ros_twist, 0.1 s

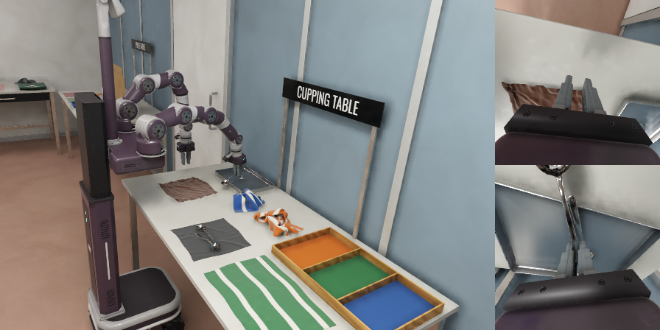R 617 -31 63, 17 7 -98, -41 91 0, 11. L 399 205 83, 0 0 -100, 100 -1 0, 22. Base. Camera -451 -1715 885, 52 77 -36, 84 -54 6

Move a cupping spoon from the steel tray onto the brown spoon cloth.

right_twist: {linear: {x: -0.127, y: 0.031, z: 0.023}, angular: {x: -0.04, y: 0.03, z: 0.61}}
right_gripper: {position: 0.000}
left_twist: {linear: {x: 0.000, y: 0.000, z: 0.000}, angular: {x: 0.00, y: 0.00, z: 0.00}}
left_gripper: {position: 0.022}
cmd_vel: {linear: {x: 0.000, y: 0.000}, angular: {z: 0.00}}
